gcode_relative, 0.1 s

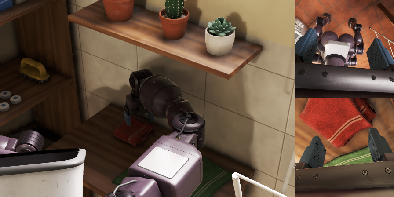R 864 -342 882, 3 7 -100, 25 -97 -6, 80. L 530 6 901, 0 0 -100, 0 -100 0, 94. Camera -579 -221 1988, 81 -9 -57, -12 -99 -2

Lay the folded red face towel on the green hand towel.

T1 G91 G1 X-2.8 Y-1.8 Z0.5 A1.0 B0.0 C-7.2 S80.3
